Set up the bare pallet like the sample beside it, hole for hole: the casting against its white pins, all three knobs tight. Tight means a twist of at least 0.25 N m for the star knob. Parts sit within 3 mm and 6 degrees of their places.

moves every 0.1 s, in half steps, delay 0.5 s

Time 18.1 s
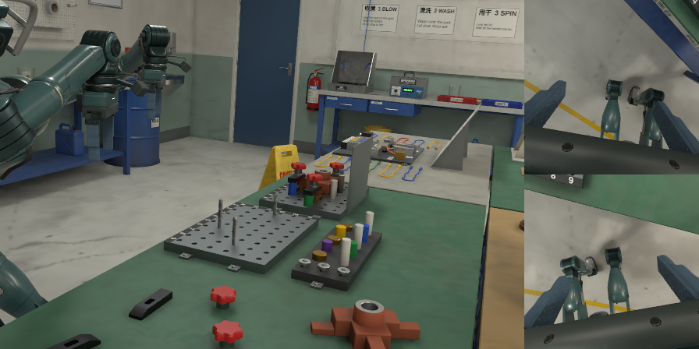C514 R421563522500600500504500400110e399541459 L429556624500600500504500400110e387534677

hold
B500501500
B502503499
B503505497
B505507496
B507510495
B509513494
B510516492
B511518491
B513520490
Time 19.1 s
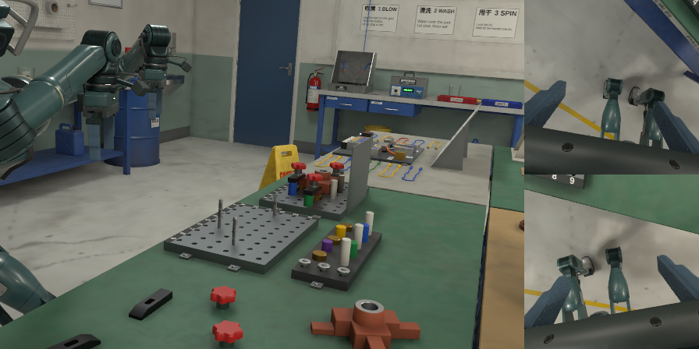C514 R421563523500600500504500400110e399541460 L430556625500600500503500400110e389534678

B514522490
B516524488
B517526487
B518528486
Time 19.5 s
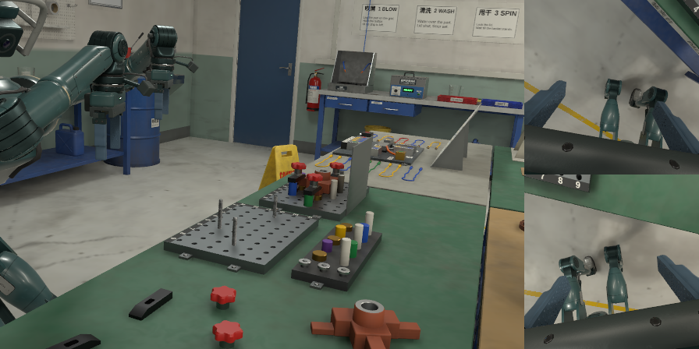C514 R424563527500600500502500400110e401541465 L435556629500600500501500400110e395534683

B519530486
B521532485
B522533484
B523535483
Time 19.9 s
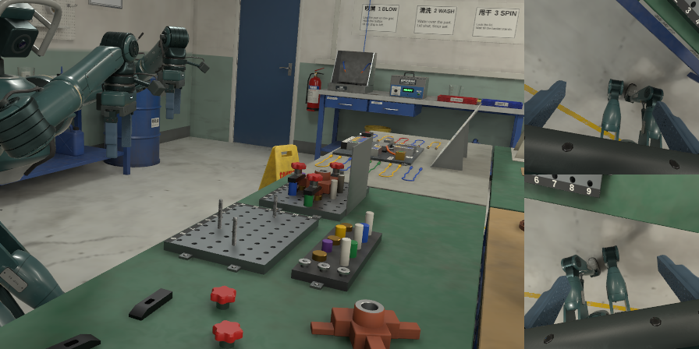C514 R429563534500600500498500400110e404541473 L443556635500600500498500400110e406534691

B523536482
B524537481
B525537481
B526538481
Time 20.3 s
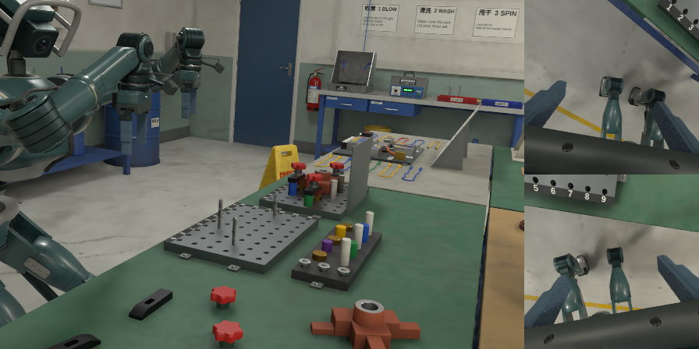C514 R436563543500600500494500400110e408541483 L454556644500600500493500400110e420534701

B526539481
B526540481
B526540481
B526540480
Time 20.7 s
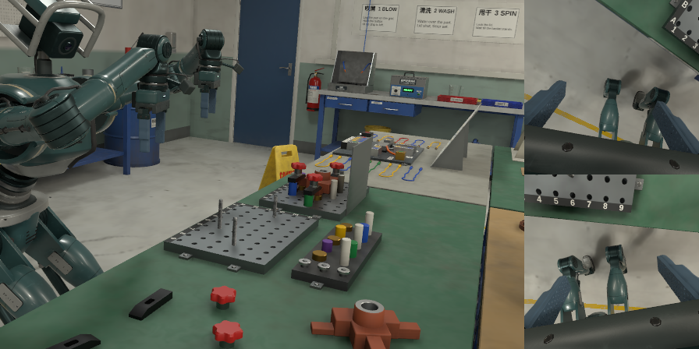C514 R444563553500600500488500401110e413541495 L468556652500600500488500401110e437534712

B526540480
B526539481
B526539481
B525538481
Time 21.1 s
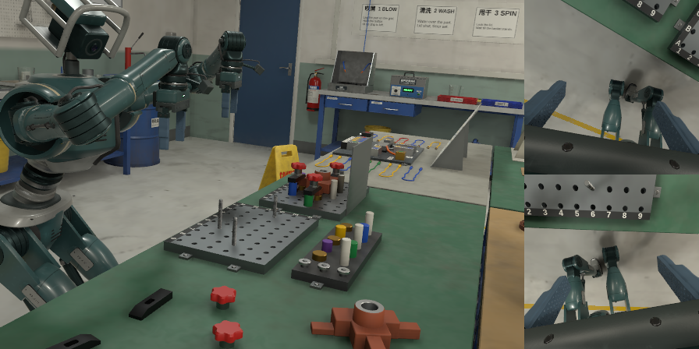C514 R454563563500600500483500401110e420541507 L484556661500600500482500402110e457534723

B525538481
B524537482
B524536482
B523535483
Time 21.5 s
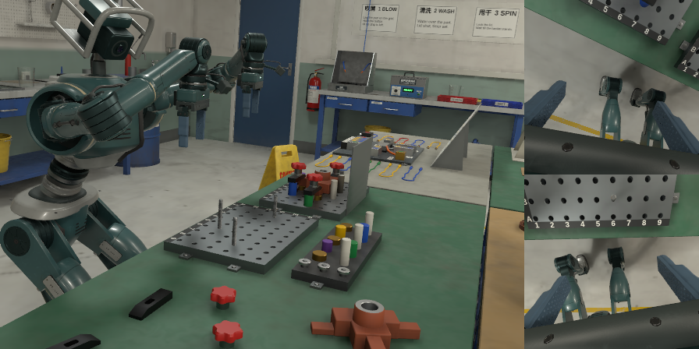C514 R465563573500600500477500403110e427541519 L501556669500600500476500403110e477534732

B522533484
B521532484
B520530485
B518529486
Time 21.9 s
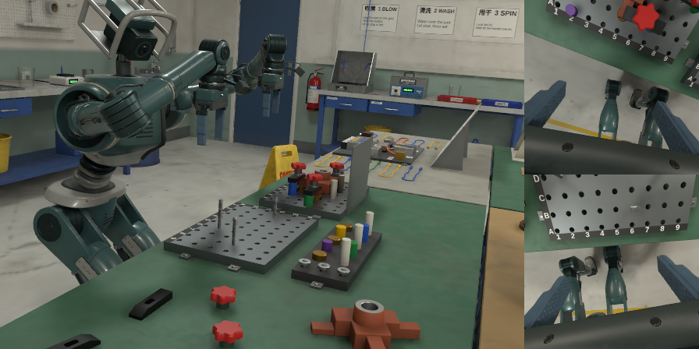C514 R476563582500600500472500404110e435541530 L517556676500600500471500404110e496534740

B517527487
B516525488
B515522489
B513520490
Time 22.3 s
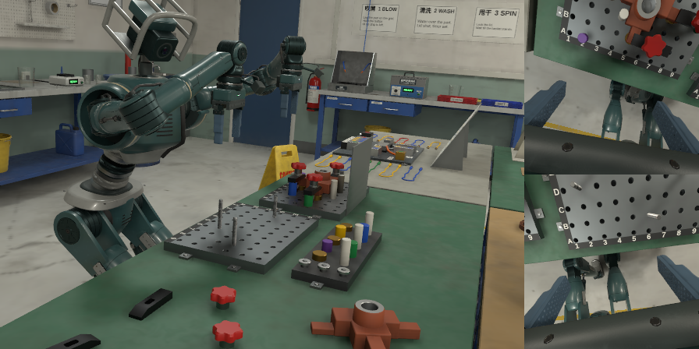C514 R485563589500600500467500406110e442541539 L531556681500600500466500406110e513534745

B511518491
B510516492
B509513493
B507511495
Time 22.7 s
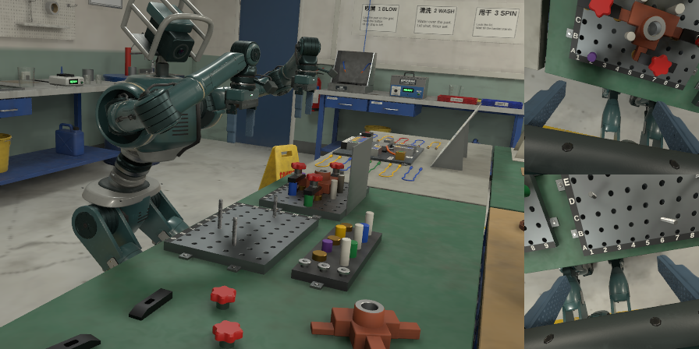C514 R493563594499600500463500407110e448541546 L542556684500600500463500407110e526534749

B505508496
B504506497
hold
hold
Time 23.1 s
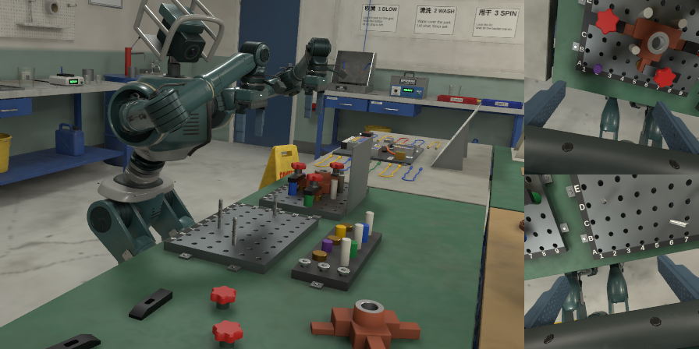C514 R498563598500600500461500408110e451541550 L550556686500600500460500408110e535534752

hold
hold
hold
hold
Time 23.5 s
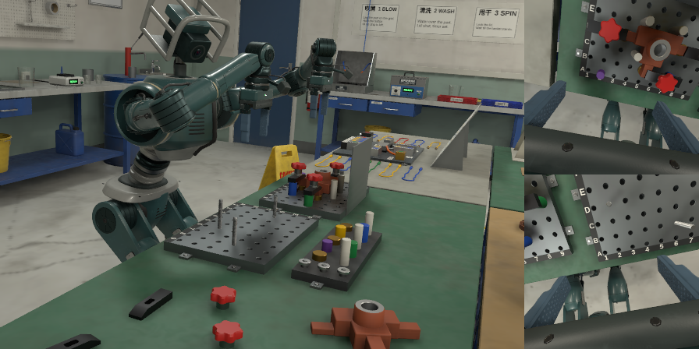C514 R501563599500600500460500408110e453541552 L553556687500600500459500409110e538534752

B501500500
B503500500
B505500500
B507500500
B509500500
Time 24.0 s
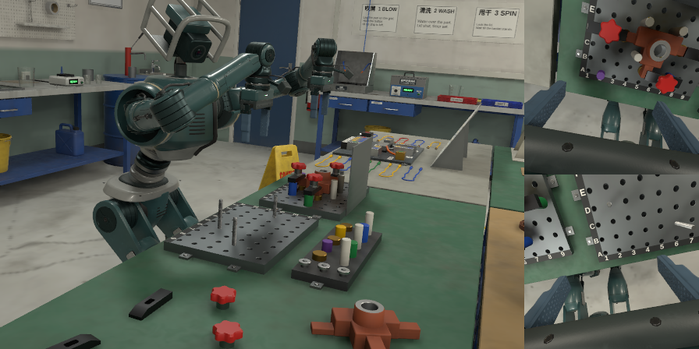C514 R501563599500600500460500408110e453541552 L553556687500600500459500409110e538534752

B510500500
B510500500
B509500500
B508500500
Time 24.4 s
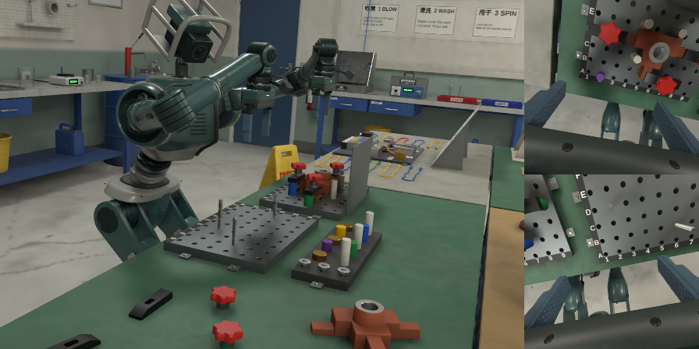C514 R502563598500600500460500408110e455541551 L555556686500600500459500409110e540534752

B506500500
B504500500
B502500500
hold
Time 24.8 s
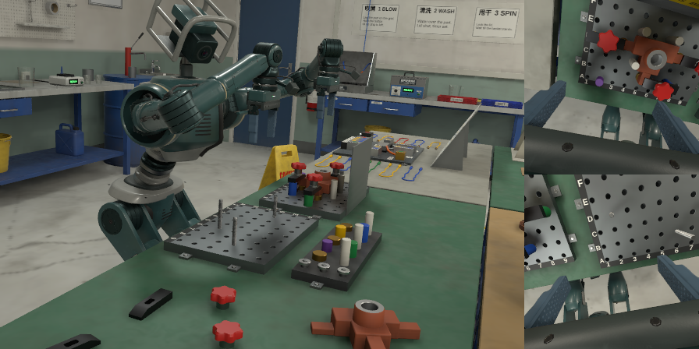C514 R506563596500600500460500408110e458541549 L559556684500600500459500409110e544534750

hold
hold
hold
hold
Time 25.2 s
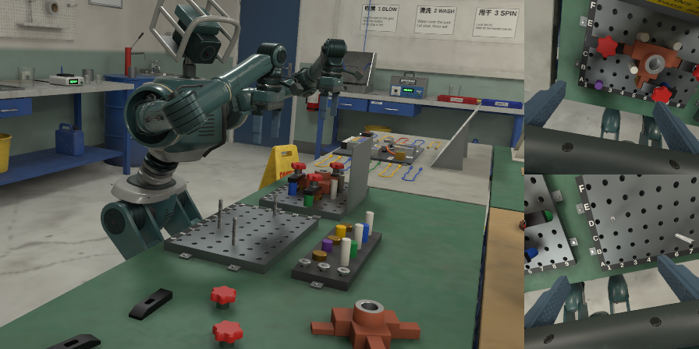C514 R508563596499600500460500408110e460541548 L561556684500600500459500409110e546534749

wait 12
B500500501
B499499508
B499497521
B498495537
B497493551
B496491561
B496490568
B496490572
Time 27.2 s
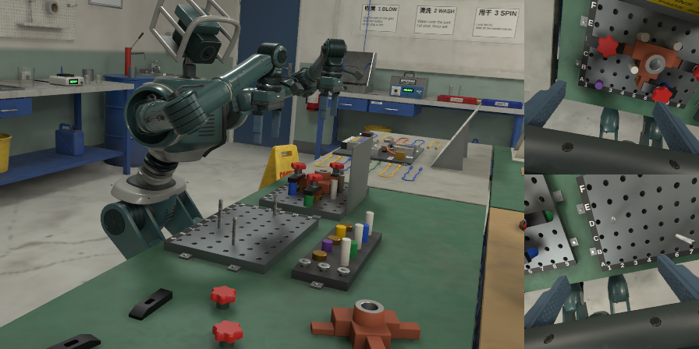C514 R509563597500600500461500408110e463541549 L560556685500600500461500408110e543534752

B496491572
B496491568
B496492560
B497493550
